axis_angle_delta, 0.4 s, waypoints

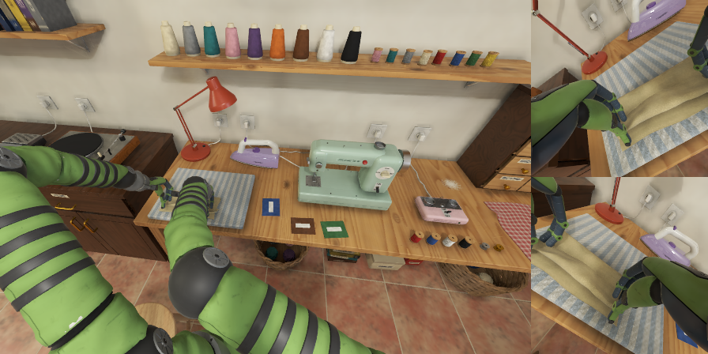R 572 324 58, -7 3 -100, 99 10 -7, 27, tips 15 20 147, 23 62 144, 6 62 144. L 589 522 57, -7 -2 -100, -100 7 7, 26, tips 15 -21 147, 23 -61 144, 6 -62 143. Camera 54 14 787, 71 9 -70, 13 -99 0

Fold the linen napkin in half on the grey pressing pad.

right position: 6.6 0.0 0.8; rotation: 0.17 0.88 -0.45 2.2; gripper: 2.6; thumb: 0.0 -0.1 0.0; index: 0.0 0.0 0.0; middle: 0.0 0.1 0.0
left position: 6.2 -0.4 1.0; rotation: 0.23 0.97 0.02 1.6; thumb: 0.0 0.1 0.0; index: 0.0 0.0 0.0; middle: 0.0 -0.1 0.0
